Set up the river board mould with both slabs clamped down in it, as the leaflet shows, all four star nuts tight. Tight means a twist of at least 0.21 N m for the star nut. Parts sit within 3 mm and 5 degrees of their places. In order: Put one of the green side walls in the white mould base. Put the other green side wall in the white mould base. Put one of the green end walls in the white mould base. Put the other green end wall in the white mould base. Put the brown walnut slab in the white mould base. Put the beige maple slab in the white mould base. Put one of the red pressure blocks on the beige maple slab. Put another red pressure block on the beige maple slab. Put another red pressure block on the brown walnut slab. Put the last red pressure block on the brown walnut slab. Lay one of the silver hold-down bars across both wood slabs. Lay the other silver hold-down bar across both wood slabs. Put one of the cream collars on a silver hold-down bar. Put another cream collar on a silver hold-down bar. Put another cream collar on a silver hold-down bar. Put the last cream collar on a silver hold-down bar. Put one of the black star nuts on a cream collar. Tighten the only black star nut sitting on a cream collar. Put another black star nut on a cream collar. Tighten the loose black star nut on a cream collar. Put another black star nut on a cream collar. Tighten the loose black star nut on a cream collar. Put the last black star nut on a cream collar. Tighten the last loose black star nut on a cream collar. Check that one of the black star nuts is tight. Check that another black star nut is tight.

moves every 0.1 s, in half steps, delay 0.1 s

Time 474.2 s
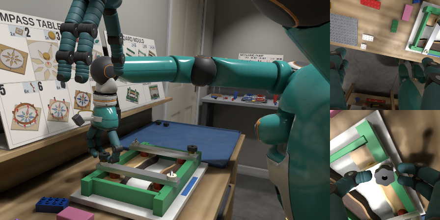C511 R464568422500600500424500565039t500471630i512527630m488527630e528508459 L477505352500600500521500598126t500575645i512426647m488426647e526481307

R500500500500392500500
R500500500500392500500
R500500500500394500500
R500500500500394500500
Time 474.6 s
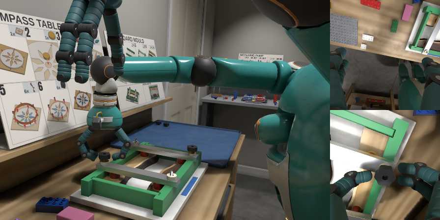C511 R464568422500600500401500489039t500471630i512527630m488527630e528509459 L477505352500600500521500598126t500575645i512426647m488426647e526481307

R500500500500394500500e501498497
R500500500500392500500
R497498499500392500500
R500502500499394498500
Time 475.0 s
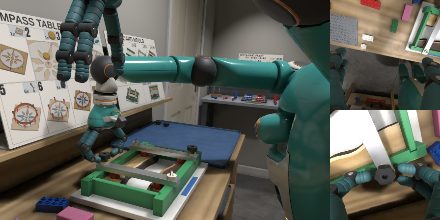C511 R464568422500600500440500420039t500471630i512527630m488527630e528509459 L477505352500600500521500598126t500575645i512426647m488426647e526481307

R500500500500392500500
R499500503500392500500e498496505
R499500503500392500500
R500498500500392500500
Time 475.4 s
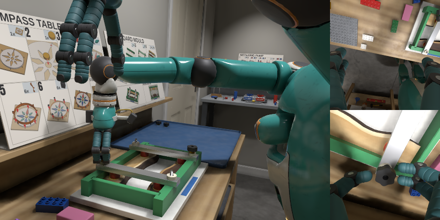C511 R463569422500600500518500402039t500471630i512527630m488527630e528509459 L477506352500600500521500598126t500575645i512426647m488426647e526481307

R499498498500394500500
R502502499500394500500
R502502499500396500500
R500500500500412500500e502494499
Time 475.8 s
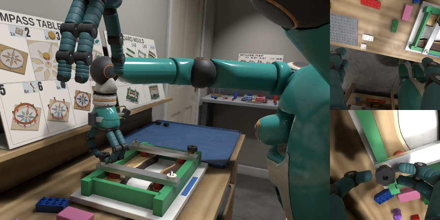C511 R463568422500600500584500446039t500471630i512527630m488527630e528510459 L477505352500600500521500598126t500575645i512426647m488426647e526481307

R500500500500436500500
R500498500500466500500
R500502500499488498500
hold
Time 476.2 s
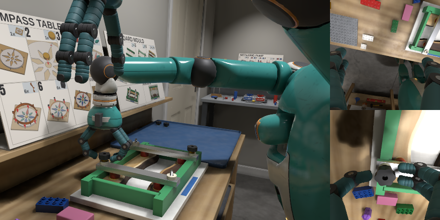C511 R463568422501600500599499483039t500471630i512527630m488527630e528509459 L477505352500600500521500598126t500575645i512426647m488426647e526481307

hold
Rt500505500i500496500m500496500
Rt500506500i500495500m500495500
hold
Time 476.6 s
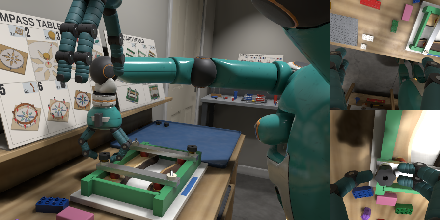C511 R463568422501600500599499484036t500473630i512526630m488526630e528509458 L477505352500600500521500598126t500575645i512426647m488426647e526481307

Rt500503500i500495500m500495500
Rt500502500i500495500m500495500
Rt500497499i500495500m500495500
Ri500495500m500495500
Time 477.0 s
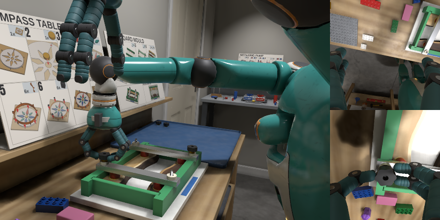C511 R463568422501600500599499484026t500477630i512520630m488520630e528509458 L477505352500600500521500598126t500575645i512426647m488426647e526481307

Rt500501499i500499500m500499500
Rt500507498i500496498m500496498
Rt500512496i500493496m500493496
Rt500511495i500492495m500491495
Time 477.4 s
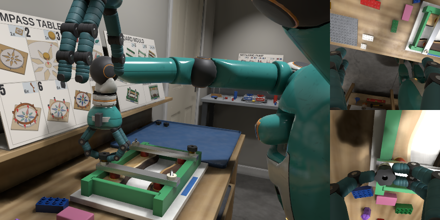C511 R463568422501600500599499484024t500478629i512519630m488519631e528509458 L477505352500600500521500598126t500575645i512426647m488426647e526481307

Rt500511496i500490496m500490496
Rt500510496
hold
Rt500510495m500490496
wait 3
R500502500
hold
hold
R500500500500522500500
R502500499500548500500
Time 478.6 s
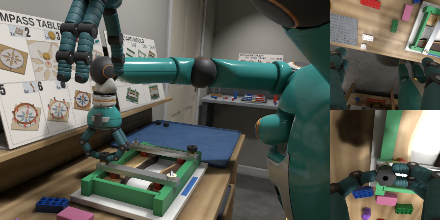C511 R463568422501600500598499481022t500479629i512518630m488518630e528510458 L477505352500600500521500598126t500575645i512426647m488426647e526481307

R502502499500572500500
R502502499500588500500t500509496i500493497m500491496
R500502500500596500500t500508497i500494498m500493497
R500502500500596500500t500509496i500493497m500492497e500494500
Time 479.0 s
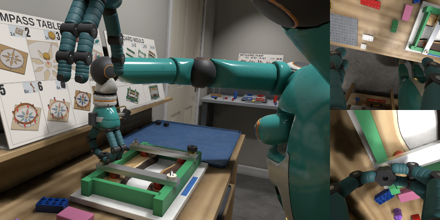C511 R464569422501600499572499430022t500479629i512517630m488518630e528510459 L477505352500600500521500598126t500575645i512426647m488426647e526481307

R500500500502596499500t500510495i500492496m500491496
R500500500502598499500m500490496
R500502500500598500500
R500502500500598500500i500493497m500491496
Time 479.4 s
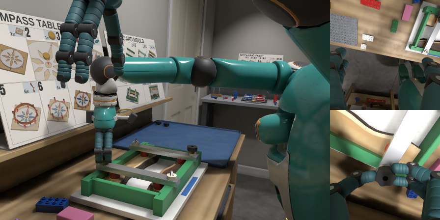C511 R464569422501600500505500400022t500479629i512517630m488518630e528509459 L477505352500600500521500598126t500575645i512426647m488426647e526481307

R498502501500598500500i500492497m500490496
R498502501500594500500
R499500503500578500500e498492501
R499500503502560499500
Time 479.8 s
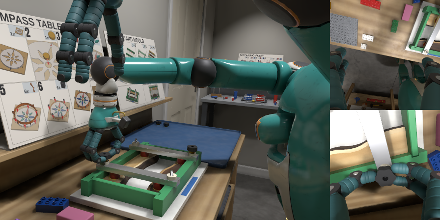C511 R464569422500600499439499421022t500479629i512517630m488518630e528510459 L477505352500600500521500598126t500575645i512426647m488426647e526481307

R499500503502544499500
R499500503500530500500
R499502503500526500500
R499502503500526500500
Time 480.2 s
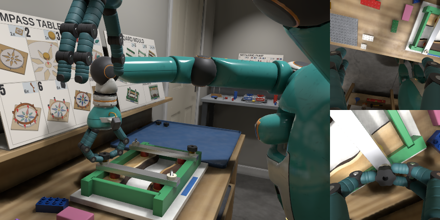C511 R464569422500600500418500443022t500479629i512517630m488518630e528509459 L477505351500600500521500598126t500575645i512426647m488426647e526481307

R497500504500524500500
R497500504500524500500
R499500503500524500500
R499500503500524500500
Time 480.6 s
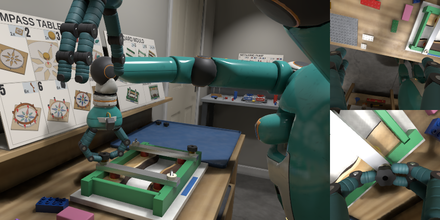C511 R464569422500600500408500460022t500479629i512517630m488518630e528509459 L477505351500600500521500598126t500575645i512426647m488426647e526481307

R499500503500526500500
R499500503500526500500
R499500503500524500500
R499500503500524500500
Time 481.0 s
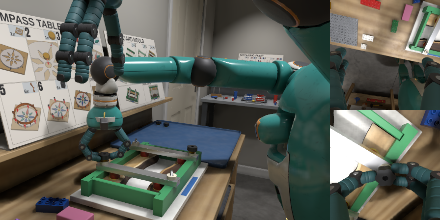C511 R464569422500600500402500479022t500479629i512517630m488518630e528509459 L477505351500600500521500598126t500575645i512426647m488426647e526481307

R499500503500524500500
R499500503500524500500
R499500503500524500500
R499502503500526500500
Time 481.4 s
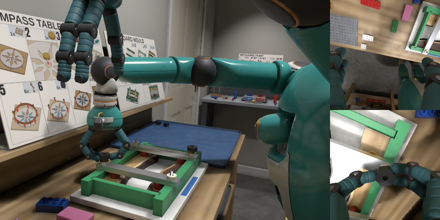C511 R464569422500600500400500497022t500479629i512517630m488518630e528509459 L477505351500600500521500598126t500575645i512426647m488426647e526481307

R499500503500526500500
R499500503499524498500
R499500503499524498500e500494496
R499500503500524500500
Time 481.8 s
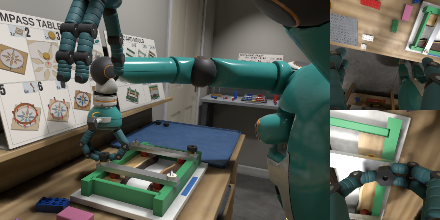C511 R464569422500600499401500517022t500479629i512517630m488518630e528509459 L477505351500600500521500598126t500575645i512426647m488426647e526481307

R499500503500524500500
R499500503502524499500
R499500503502526499500
R499500503500526500500
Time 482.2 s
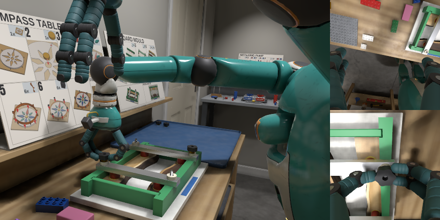C511 R464569422500600500406500535022t500479629i512517630m488518630e528508458 L477505352500600500521500598126t500575645i512426647m488426647e526481307

R499500503500524500500
R499500503500524500500
R499500503500524500500
R499500503500524500500
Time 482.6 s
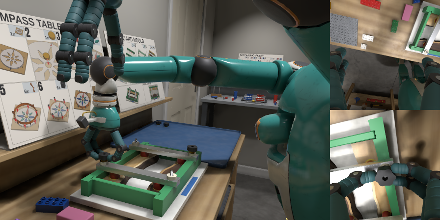C511 R463569422500600500415500552022t500479629i512517630m488518630e528508458 L477505351500600500521500598126t500575645i512426647m488426647e526481307

R499500503500524500500
R501500502500526500500
R501500502500526500500t500511494m500491496
R501500502499524498500
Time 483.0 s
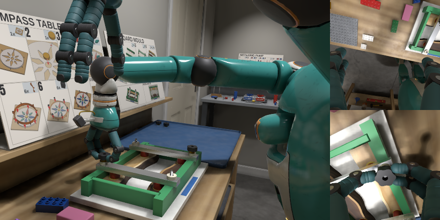C511 R463569422500600500427500568022t500479629i512517630m488518630e528508459 L477505351500600500521500598126t500575645i512426647m488426647e526481307

R501500502500524500500
R499500503500524500500
R499500503500524500500
R499500503500524500500
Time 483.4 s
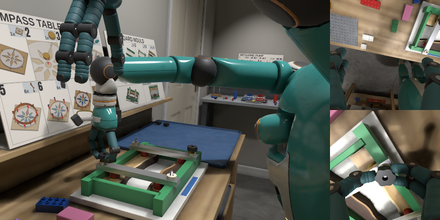C511 R463569422500600500440500580022t500479629i512517630m488518630e528509458 L477505351500600500521500598126t500575645i512426647m488426647e526481307

R499500503500526500500
R501500502500526500500
R501500502500524500500e499492503
R501500502500524500500
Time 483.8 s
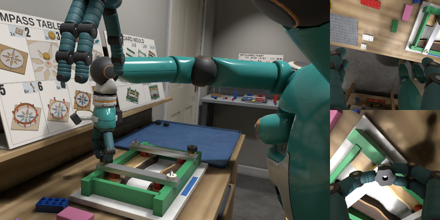C511 R463569422500600500457500590022t500479629i512517630m488518630e528509458 L477505352500600500521500598126t500575645i512426647m488426647e526481307

R501500502500524500500
R501500502499524498500
R501500502499526498500
R501500502500524500500
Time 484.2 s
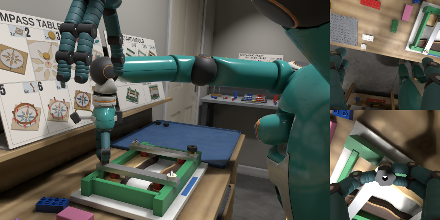C511 R463569422501600500475500597022t500479629i512517630m488518630e528508458 L477505352500600500521500598126t500575645i512426647m488426647e526481307

R501500502500524500500
R501500502500524500500
R501500502500514500500
hold
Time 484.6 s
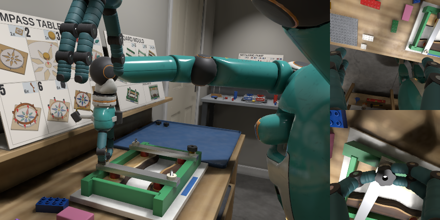C511 R463569422501600500492500600022t500479629i512517630m488518630e528508458 L477505351500600500521500598126t500575645i512426647m488426647e526481307

hold
R501500502500506500500
R501500502500510500500
R501500502500510500500
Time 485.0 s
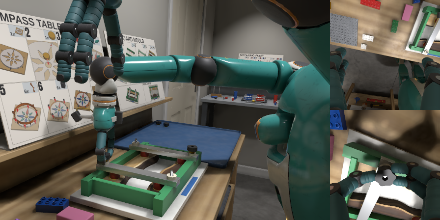C511 R463569422500600500496500600022t500479629i512517630m488518630e528508458 L477505351500600500521500598126t500575645i512426647m488426647e526481307

R500500500500510500500
hold
hold
hold
R501500502498506501500
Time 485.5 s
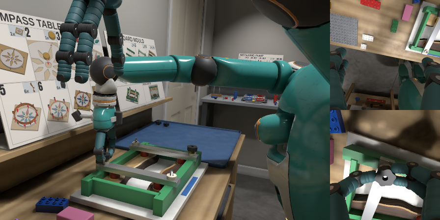C511 R463569422500600501501499600022t500479629i512517630m488518630e528508458 L477505352500600500521500598126t500575645i512426647m488426647e526481307

R501500502498510501500
R501500502500510500500
R501500502500510500500
hold
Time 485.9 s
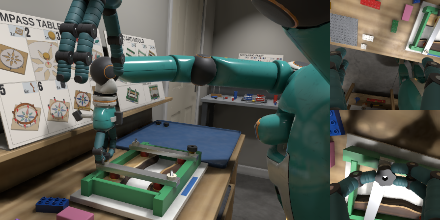C511 R463569422500600500506500600022t500479629i512517630m488518630e528508459 L477505352500600500521500598126t500575645i512426647m488426647e526481307

hold
R500500500499502498500
hold
hold
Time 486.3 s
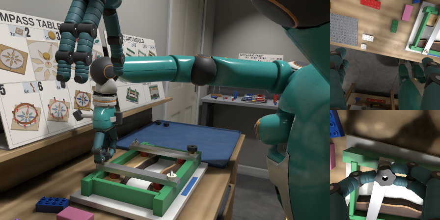C511 R463569422501600500510500600022t500479629i512517630m488518630e528508458 L477505352500600500521500598126t500575645i512426647m488426647e526481307

R501500502500504500500
R501500502500506500500
R501500502500508500500
R501500502500508500500
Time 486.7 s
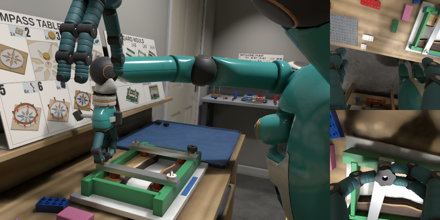C511 R463569422501600500512500599022t500479629i512517630m488518630e528508458 L476505352500600500521500598126t500575645i512426647m488426647e526481307

R501500502500508500500
R500500500500508500500
R500500500500506500500
hold
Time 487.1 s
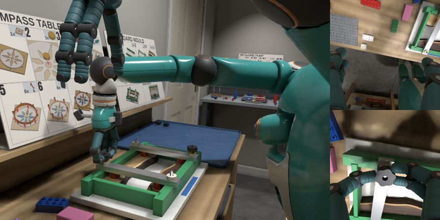C511 R463569422501600500517500599022t500479629i512517630m488518630e528508458 L477505352500600500521500598126t500575645i512426647m488426647e526481307

hold
R501500502498504501500
R501500502498508501500
R501500502500510500500
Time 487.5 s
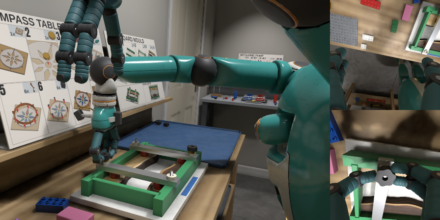C511 R463569422501600500519500598022t500479629i512517630m488518630e528508459 L477505351500600500521500598126t500575645i512426647m488426647e526481307

R501500502500510500500
R501498502500508500500
hold
hold
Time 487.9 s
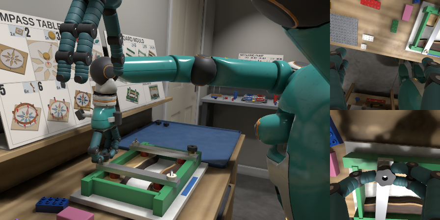C511 R463569422501600500525500597022t500479629i512517630m488518630e528508459 L476505351500600500521500598126t500575645i512426647m488426647e526481307

R501500502500504500500
R501500502500508500500
R501500502500510500500
R500500500500510500500
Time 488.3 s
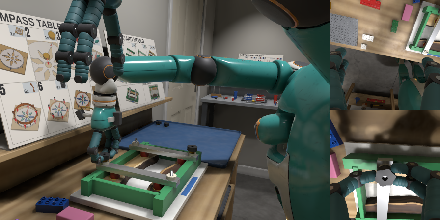C511 R463569422501600500528500596021t500479629i512517630m488518630e528508459 L477505351500600500521500598126t500575645i512426647m488426647e526481307

hold
hold
hold
R501500502500504500500
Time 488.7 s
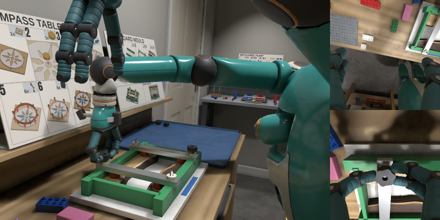C511 R463569422501600500532500595021t500479629i512517630m488518630e528508458 L477505352500600500521500598126t500575645i512426647m488426647e526481307

R501500502500508500500
R501500502500510500500
R501500502500510500500
hold
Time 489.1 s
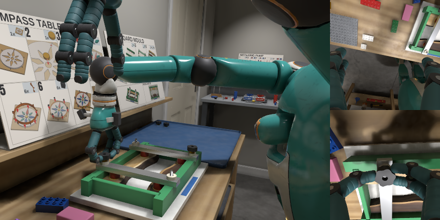C511 R463569422501600500537500593021t500479629i512517630m488518630e528508458 L476505351500600500521500598126t500575645i512426647m488426647e526481307

hold
hold
R500500500500504500500
R500500500500508500500
R501500502498510501500
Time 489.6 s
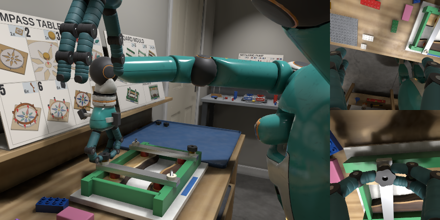C511 R463569422501600500539499592021t500479629i512517630m488518630e528508458 L477505352500600500521500598126t500575645i512426647m488426647e526481307

R501500502498510501500
R501500502500506500500
hold
hold
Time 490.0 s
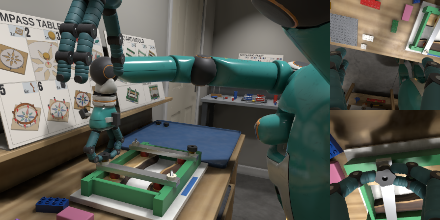C511 R463569422501600500544500590021t500479629i512516630m488518630e528508459 L476505352500600500521500598126t500575645i512426647m488426647e526481307

R500500500500504500500
R500500500500508500500
R502500499500508500500
R502500499500508500500
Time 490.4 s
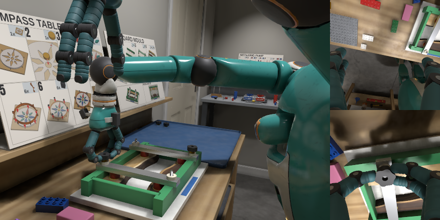C511 R463569422501600500547500588021t500479629i512516630m488518630e528508458 L477505352500600500521500598126t500575645i512426647m488426647e526481307

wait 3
Rt500506497i500497499m500496499
Rt500500499i500499500m500499500
Rt500498500i500501500m500501500
Rt500497500i500503500m500503500
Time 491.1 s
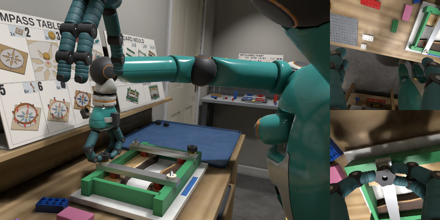C511 R463569422501600500549499587023t500478629i512517631m488518631e528508458 L477505352500600500521500598126t500575645i512426647m488426647e526481307

R500500500t500497500i500504500m500504500
Rt500493500i500510500m500509500
Rt500494501m500507500
Rt500497501
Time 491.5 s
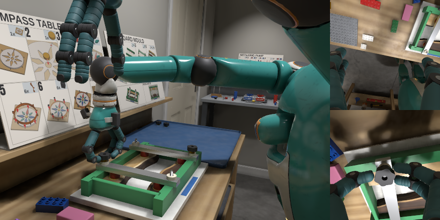C511 R463569422501600500549500587034t500473629i512523631m488524631e528508459 L477505352500600500521500598126t500575645i512426647m488426647e526481307

hold
hold
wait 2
R500500500500496500500
R500500500500488500500e500492500
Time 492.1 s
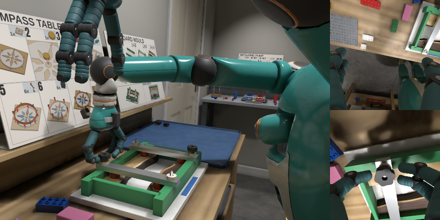C511 R463569422501600500549500587040t500471630i512528631m488527631e528508459 L477505352500600500521500598126t500575645i512426647m488426647e526481307

R500500500500464500500
R500498500500428500500
R500500500498404501500
R500502500498396501500
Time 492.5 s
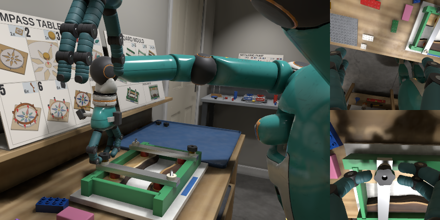C511 R463568422501600500521500598040t500471630i512528631m488527631e528507459 L477505352500600500521500598126t500575645i512426647m488426647e526481307

R498502501500396500500
R500500500500396500500
R500500500500420500500e502496499
R500500500500462500500
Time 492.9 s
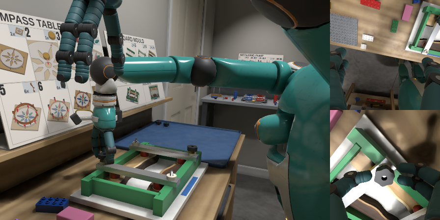C511 R463569422501600500445500583040t500471630i512528631m488527631e528509459 L477505352500600500521500598126t500575645i512426647m488426647e526481307

R500500500500490500500
hold
hold
Rt500507500i500495500m500495500
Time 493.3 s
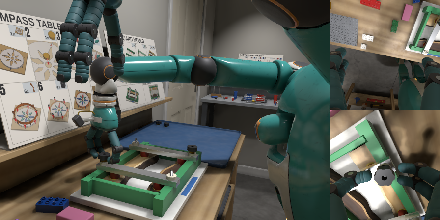C511 R463569422500600500431500573040t500471630i512528631m488527631e528508459 L477505352500600500521500598126t500575645i512426647m488426647e526481307

hold
Ri500495500m500495500
Rt500498500i500495500m500495500
Ri500495500m500495500
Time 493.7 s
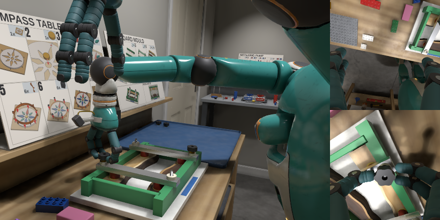C511 R464569422500600500431500573030t500476630i512523631m488522631e528508459 L477505352500600500521500598126t500575645i512426647m488426647e526481307

Ri500495500m500495500
Ri500495500m500495500
Ri500495500m500495500
Ri500495500m500499500
Rt500506498i500498498m500497498
R501500497t500512495i500494496m500493496
